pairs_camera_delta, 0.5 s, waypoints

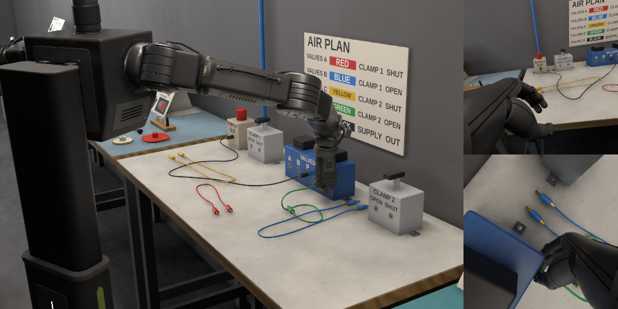R 262 86 1713, -21 48 85, 26 87 -42, 6, tips 7 32 104, 21 52 107, 5 50 106, -8 36 47, -18 35 43. L -449 -68 1954, 55 84 -4, -68 42 -60, 24, tips 13 -21 104, 20 -58 105, 6 -58 105, -8 -34 55, -18 -33 50. Base. Camera 688, -5 -95 -32

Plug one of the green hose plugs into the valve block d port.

R: position x=+6 y=-3 z=+2 rotation rx=+0.6 ry=+0.1 rz=-0.5 grip=-6 thumb thumb_x=+7 thumb_y=+18 thumb_z=-7 index index_x=-2 index_y=-13 index_z=-4 middle middle_x=+0 middle_y=-10 middle_z=-4 ring ring_x=+0 ring_y=+0 ring_z=+0 little little_x=+0 little_y=+0 little_z=+0 | L: position x=+1 y=+0 z=+1 rotation rx=+0.0 ry=+0.0 rz=+0.2 grip=+1 thumb thumb_x=+0 thumb_y=+0 thumb_z=+0 middle middle_x=+0 middle_y=-1 middle_z=+0 ring ring_x=+0 ring_y=+0 ring_z=-1 little little_x=+0 little_y=+0 little_z=+0 | base forward=+0 left=+0 turn_left=+0.0
